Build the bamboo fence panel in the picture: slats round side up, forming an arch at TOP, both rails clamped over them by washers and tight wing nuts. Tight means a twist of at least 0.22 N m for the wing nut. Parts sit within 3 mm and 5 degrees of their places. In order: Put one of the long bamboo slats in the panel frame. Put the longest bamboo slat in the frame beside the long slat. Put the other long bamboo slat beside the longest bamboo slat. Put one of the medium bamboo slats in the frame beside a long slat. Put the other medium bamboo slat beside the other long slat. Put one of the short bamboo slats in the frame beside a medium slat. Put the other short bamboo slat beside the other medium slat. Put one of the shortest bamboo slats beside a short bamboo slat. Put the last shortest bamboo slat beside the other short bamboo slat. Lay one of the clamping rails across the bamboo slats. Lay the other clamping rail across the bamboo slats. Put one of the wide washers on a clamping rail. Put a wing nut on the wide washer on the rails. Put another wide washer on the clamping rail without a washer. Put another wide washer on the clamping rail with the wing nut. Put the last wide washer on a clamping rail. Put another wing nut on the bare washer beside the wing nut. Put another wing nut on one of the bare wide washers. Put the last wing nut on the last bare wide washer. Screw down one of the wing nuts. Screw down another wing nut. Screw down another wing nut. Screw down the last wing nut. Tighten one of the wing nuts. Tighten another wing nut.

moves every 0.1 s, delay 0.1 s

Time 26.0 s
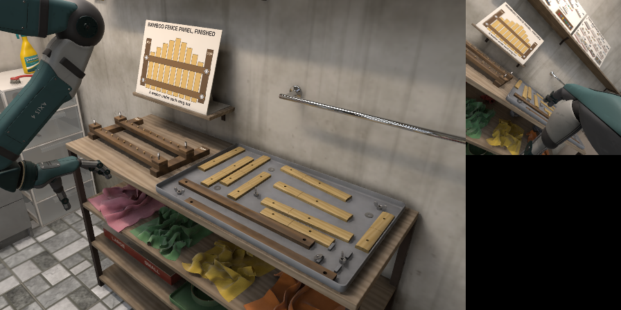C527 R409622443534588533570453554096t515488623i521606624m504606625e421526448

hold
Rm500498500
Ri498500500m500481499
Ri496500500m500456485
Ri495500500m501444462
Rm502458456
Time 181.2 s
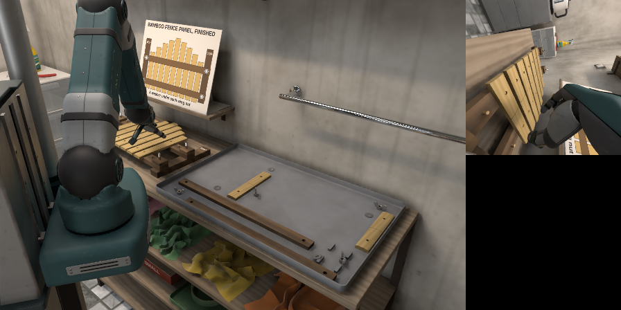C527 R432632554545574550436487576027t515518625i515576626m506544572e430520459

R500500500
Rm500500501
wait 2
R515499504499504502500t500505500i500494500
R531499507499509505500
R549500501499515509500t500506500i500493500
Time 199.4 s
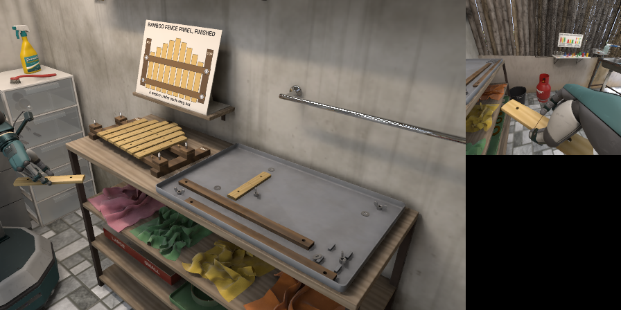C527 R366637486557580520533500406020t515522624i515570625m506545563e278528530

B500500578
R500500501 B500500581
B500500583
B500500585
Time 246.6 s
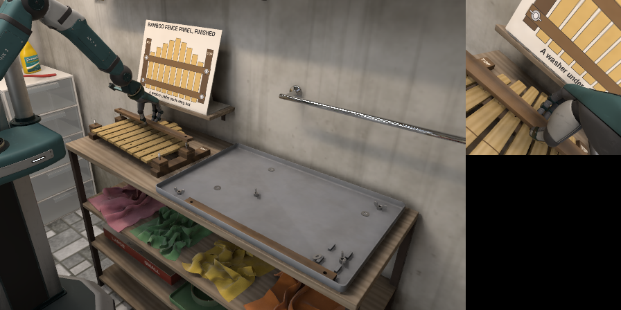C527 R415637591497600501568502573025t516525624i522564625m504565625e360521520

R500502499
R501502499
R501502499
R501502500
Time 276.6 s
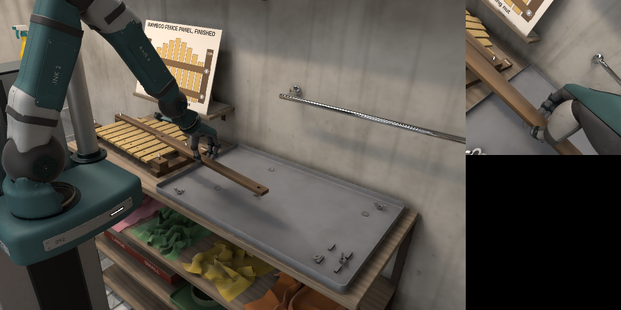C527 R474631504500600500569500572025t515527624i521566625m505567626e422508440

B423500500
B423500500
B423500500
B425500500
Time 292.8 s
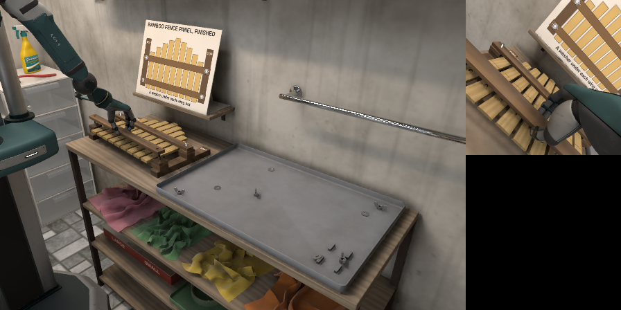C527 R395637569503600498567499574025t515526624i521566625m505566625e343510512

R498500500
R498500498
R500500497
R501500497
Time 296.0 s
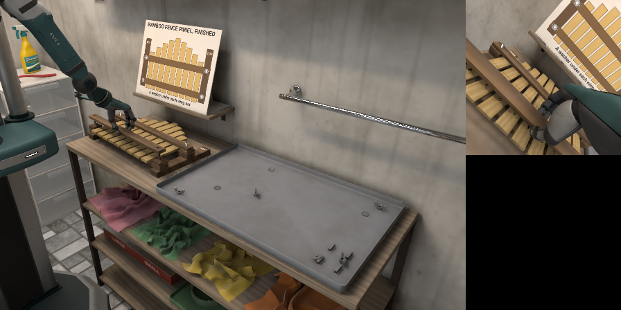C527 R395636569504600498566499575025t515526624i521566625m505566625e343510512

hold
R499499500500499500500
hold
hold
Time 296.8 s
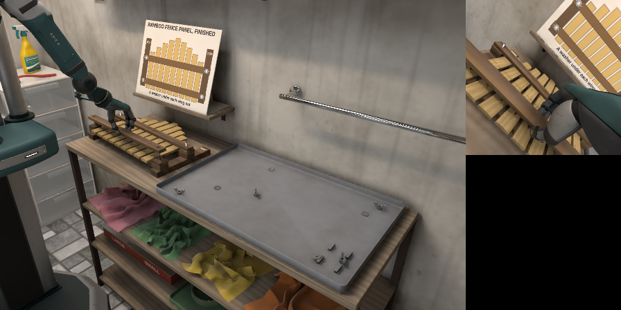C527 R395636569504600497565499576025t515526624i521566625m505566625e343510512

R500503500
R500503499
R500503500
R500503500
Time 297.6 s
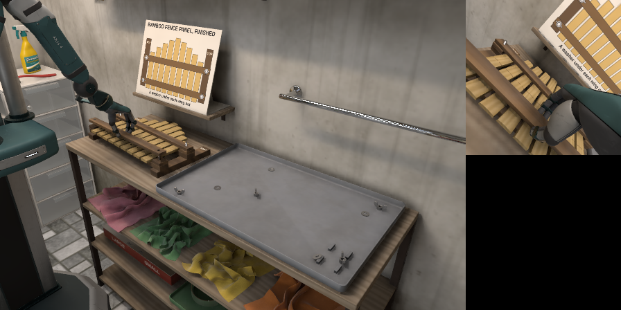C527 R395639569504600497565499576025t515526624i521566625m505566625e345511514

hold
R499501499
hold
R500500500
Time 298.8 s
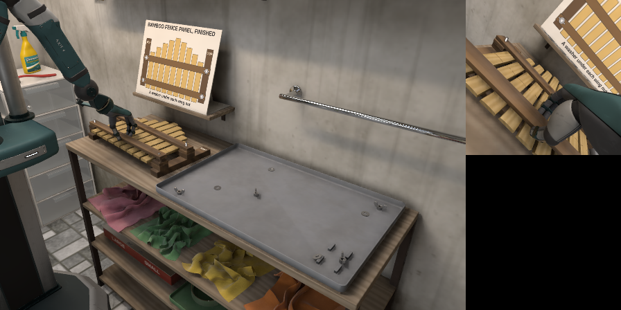C527 R395643569504600497565499576025t515526624i521566625m505566625e347513516

hold
R500502500t501516496i500491498m499494498
Rt500505499i500497499m500498499
Rt500499500i500501500m500501500
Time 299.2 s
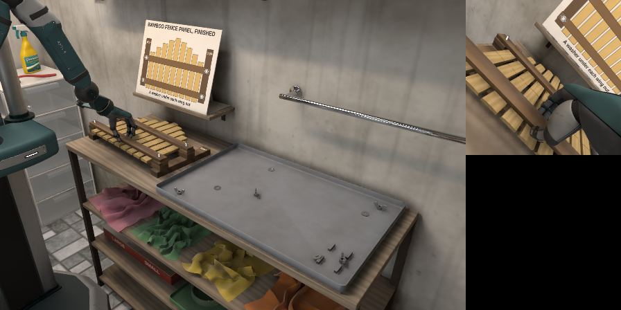C527 R395644569504600497565499576025t515526624i521566625m504566626e348514517

Rt500497500i500503500m501503500
R500500499t500495500i500505500m500505500
Rt500492500i500509500m500509500
Ri500506501m500507500
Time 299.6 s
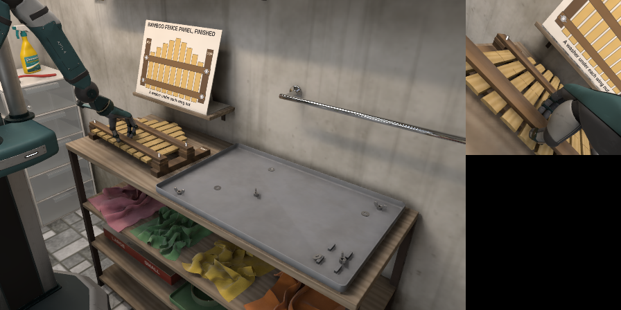C527 R395644569504600497565499576033t515522624i521570625m505570626e348514517

Rm500504500
hold
Rt500501500
hold
Ri500500499
hold
R500499500
hold
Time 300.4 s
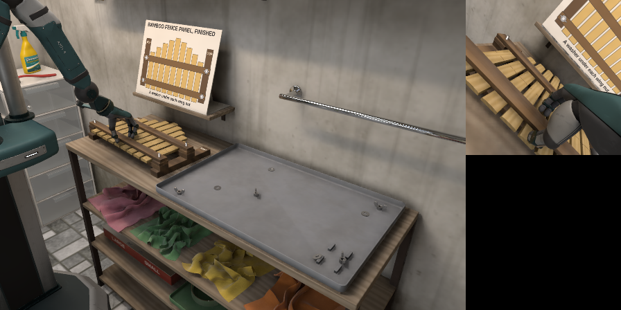C527 R395644569504600497565499576042t515518625i521575625m505575626e348514517

R500496500
R500493500
R498486498
R495480495
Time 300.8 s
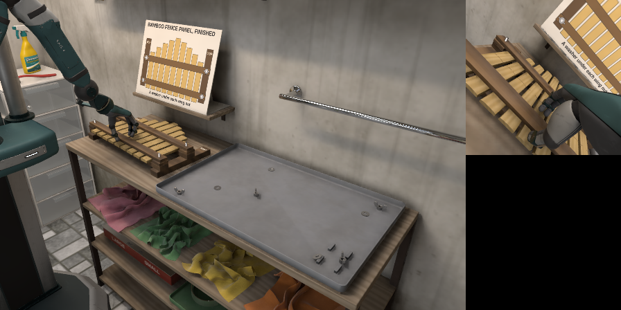C527 R395643569505600498565499576042t515518625i521575625m505575626e347513516

R493474493
R492473492
R494478493
R496486495
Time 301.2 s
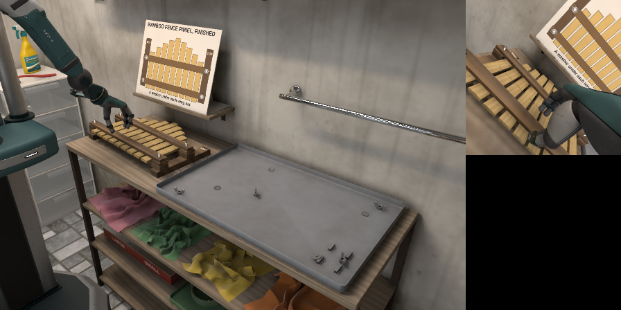C527 R392632566505600498565499576042t515518625i521575625m505575626e339508508

R498493498
hold
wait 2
Rt500499500i500502501m500499499
Rt500493501i499509502m500490495
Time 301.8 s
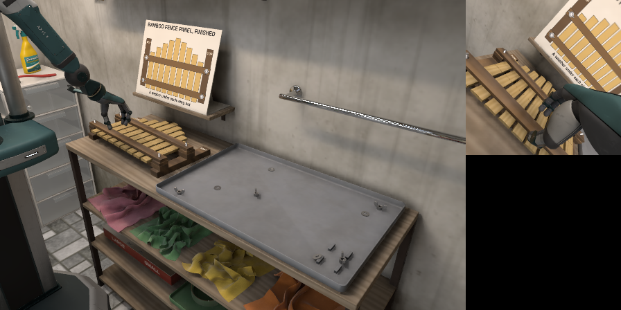C527 R391629565504600497565499576042t515518625i521575625m505575626e336506505

Rt500482501i497519501m500477480
Rt500475499i495522499m501471461
Rt500477498i495521497m502479456
Rt500485497m501492471
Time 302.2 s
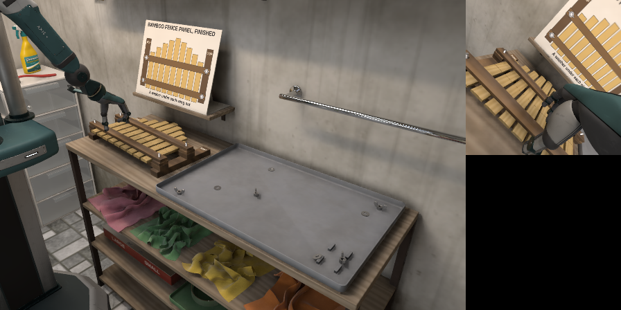C527 R391629565504600497565499576055t515503626i519593627m505552605e336506505

hold
Rm500500496
hold
R509500497500502500500t500515501i499489501
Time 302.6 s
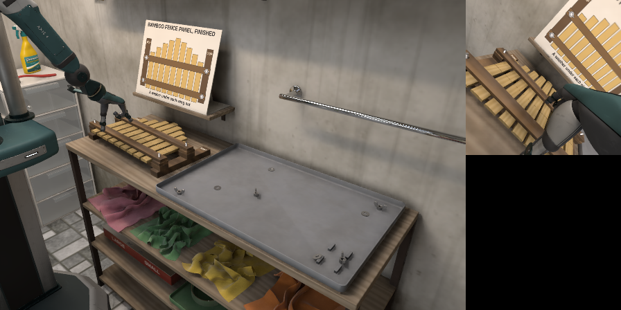C527 R391629565504600497565499576072t515488623i516606624m506544575e336506505

R523500492500506500500t500517499
R539500484500510501500t500516496i500487500
R551501475500514501500t500512490i500487490
R558502468501516500500t501512485i501486485
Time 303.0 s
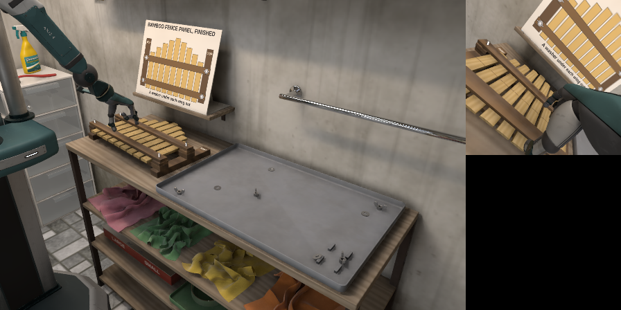C527 R402629561503600497573500569047t515506621i515592625m506544574e339507505

R560503464501516500500t501511487i501488484
R561504462500515500500t501509492i501490491
R560504461500515500500t500503497i500497497
R560505460500514500500t500504499i500496499
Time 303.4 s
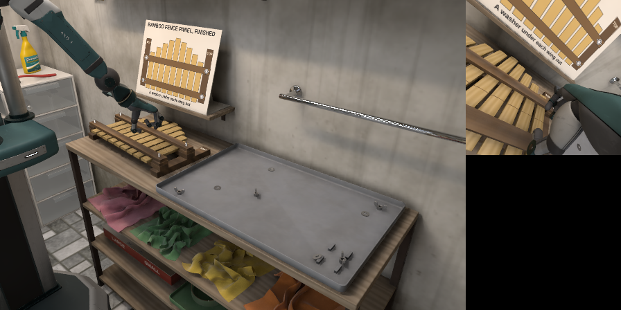C527 R423630550502600497585500553027t516518607i516576608m506544574e350511504

R559506459500513500500t500502499
R559508459501513499500t500505499i501495498m500500497
R558509460501512499500t500499500i500498500m500500499
R557511459501511499500t500503499i501495499m500500498
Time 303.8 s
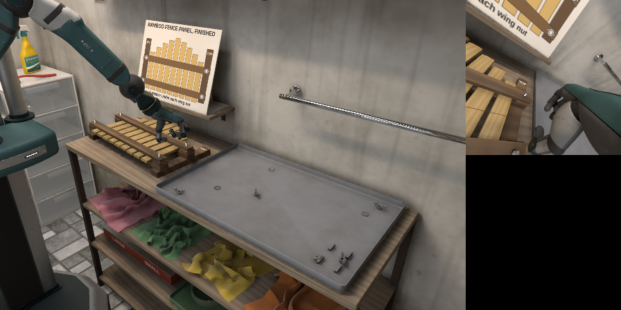C527 R447633535500600498593500536021t516522606i517572607m506544574e363517502

R557513459501511500500t500498500i500499500m500500501
R555517459501510500500t501500500i500501500m500500502
R553521459501510499500t500499501m500500502
R546525462501508499500
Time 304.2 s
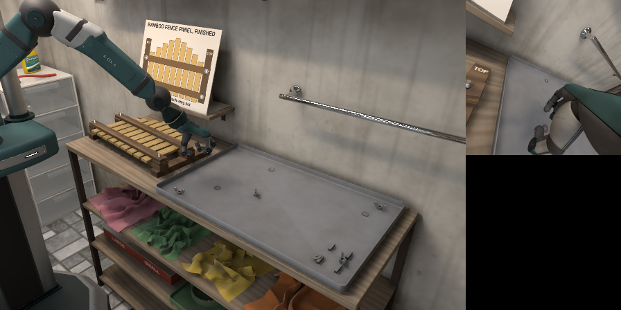C527 R470638520499600499598501521020t517522606i517570607m506544573e377528497

R536528468500507499500i500501501
R523529477500504499500
R511526485500503499500
R503519492
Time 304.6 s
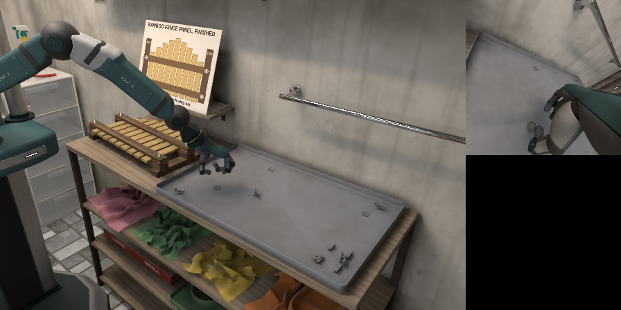C527 R486651507499600500599501511021t516522607i517572608m506544574e389542493

R500509496
hold
hold
hold
R500508500
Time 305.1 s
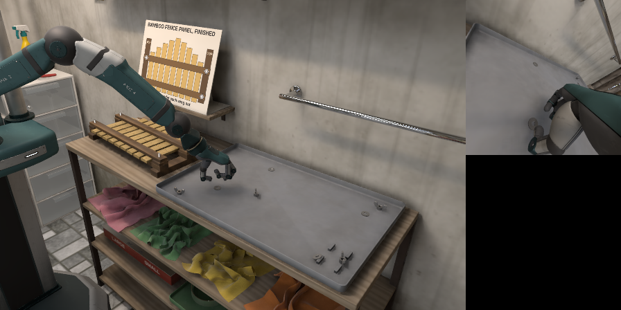C527 R486654506500600500600500510021t516522607i517572608m506544574e391545492

R499515500
R499517500
R500513500500500499500
R500509500
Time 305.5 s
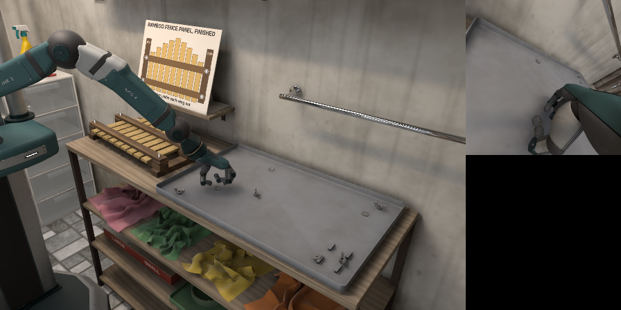C527 R486658506500600500600500510021t516522607i517572608m506544574e392548493

R500506500
R500503500
hold
Rt501505500i500495500
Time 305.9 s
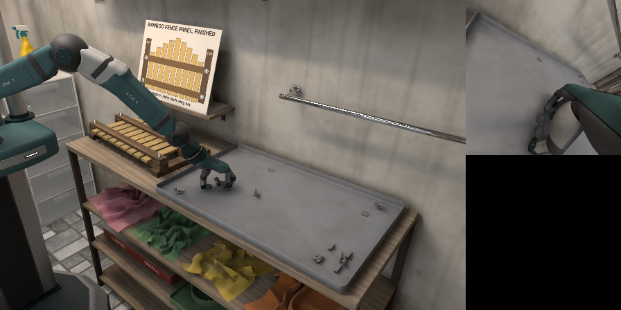C527 R486662506501600500600499510021t516522607i517572608m506544574e393550493

hold
hold
Ri500495501
Rt500502500
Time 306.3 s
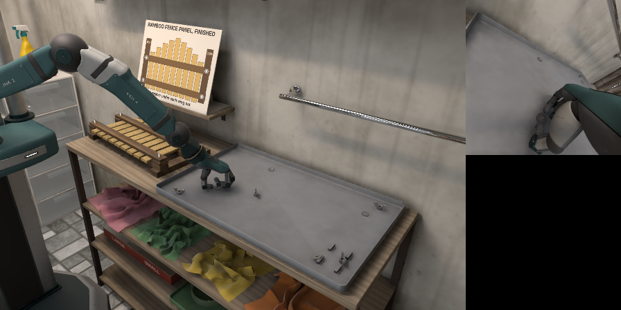C527 R486662506500600500600500510015t517526607i517567607m506544574e393550493

Rt500502500i500495500
Rt500503500i501495500
Rt500503500i500495500
Ri500498500
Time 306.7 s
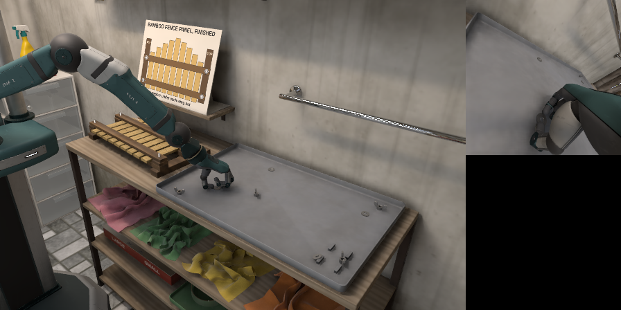C527 R486662506501600500600499510009t517529607i518562608m506544574e393550493

Rt500501499i500498499m500500499
R500500499t501502498i501497498m500500497
R500497499
R500493500t500504498i501495498m500500497
R500488500m500500497
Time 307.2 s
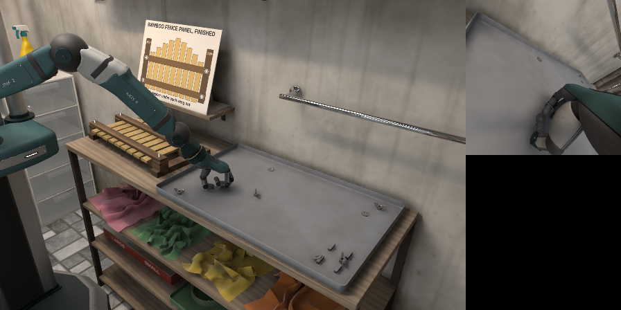C527 R486661506500600500600500510009t518529607i518562608m506544572e393550493

R500484500
R500481500m500500497
R499481500
R500487500m500500497
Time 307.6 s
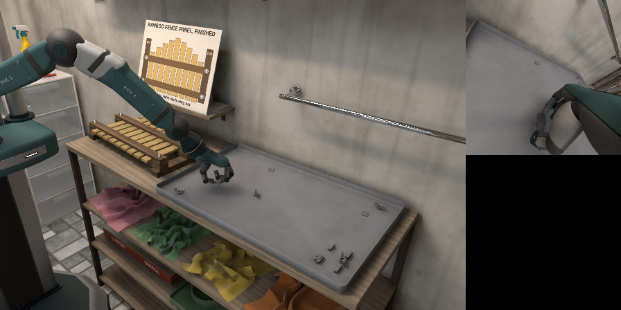C527 R486656506500600500600500510009t518530607i518562608m506544569e391546492

R500495500
Rm500500497
hold
R499498500
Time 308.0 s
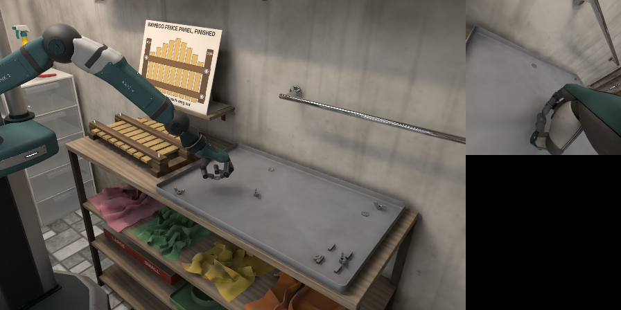C527 R486652506500600500600500510009t518530607i518562608m506544566e390544492

R494488503
R486478507500499500500
R472473513500497500500
R460476519500495501500
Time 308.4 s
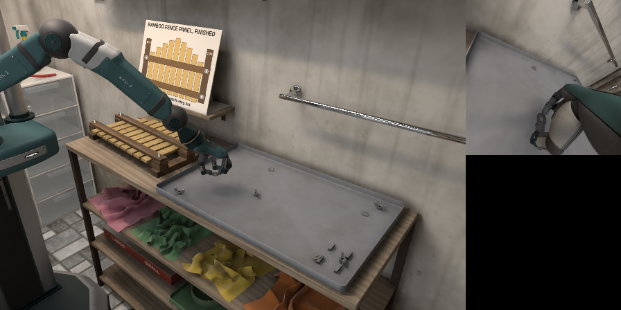C527 R484648507501600500599499511008t518530607i518562608m506544564e387540493

R454481524500494501500
R451486525500494501500
R449490526500494501500
R448493526500493501500
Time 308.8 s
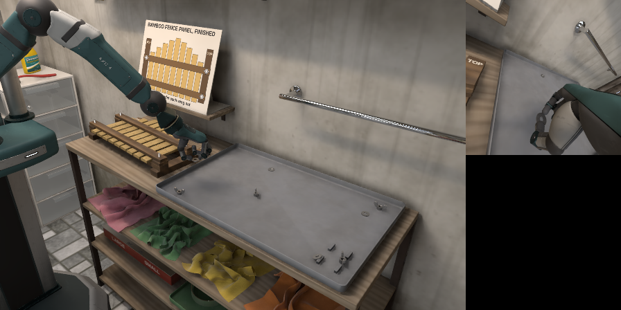C527 R469640514501600500599499517008t518530607i518562608m506544564e375526496

R449495527500493501500
R450497527500492501500
R456498524500493501500
R465500519500494501500
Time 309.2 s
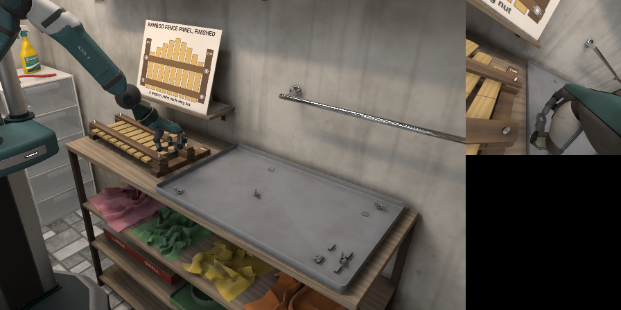C527 R448637524501600500597500526008t518530607i518562608m506544564e364517498

R480505512
R493510506
R499511502
R500508501
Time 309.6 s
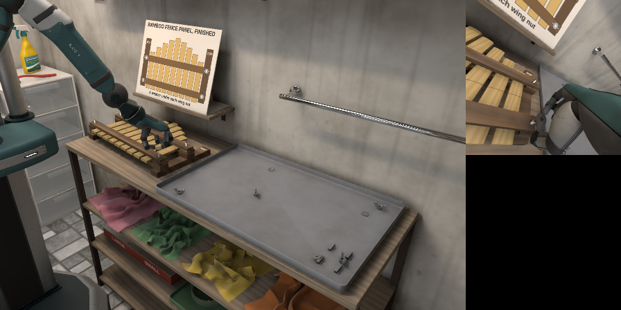C527 R436639530500600500594500533008t518530607i518562608m506544564e360515500

hold
hold
hold
R500501500
R500502501
